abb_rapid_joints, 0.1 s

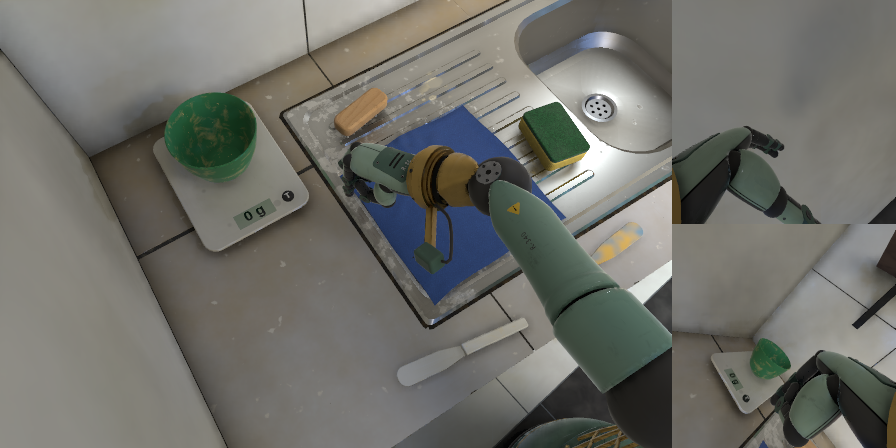R joints 133 18 -86 96 -71 39 107, 271 -613 950, 20 -27 -94, 32 -89 33, 0, tips 18 37 67, 15 40 105, 5 36 62. L joints 137 -11 81 40 104 91 -129, 438 -48 1078, 0 0 -100, -100 0 0, 81, tips 13 10 103, 18 -89 104, 3 -89 105. Torso joints 561. Camera 436 -352 1519, -20 -37 -91, -86 52 -2
T_ROB_R: MoveAbsJ [132.9,17.8,-85.9,96.2,-70.6,38.6,107.4], vmax, fine, tool0;
T_ROB_R: g_MoveTo 0.0;
T_ROB_R: Set_thumb [17.8,37.2,67.3];
T_ROB_R: Set_index [14.8,40.0,104.6];
T_ROB_R: Set_middle [5.2,36.3,62.5];
T_ROB_L: MoveAbsJ [137.3,-11.2,81.5,40.4,104.5,90.8,-128.9], vmax, fine, tool0;
T_ROB_L: g_MoveTo 80.6;
T_ROB_L: Set_thumb [12.7,10.3,103.3];
T_ROB_L: Set_index [17.8,-89.0,104.3];
T_ROB_L: Set_middle [3.5,-89.5,105.3];
Set_torso [560.5];

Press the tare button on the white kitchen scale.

T_ROB_R: Set_thumb [16.2,30.7,87.8];
T_ROB_R: Set_index [14.2,59.5,108.1];
T_ROB_R: Set_middle [4.7,40.3,78.5];
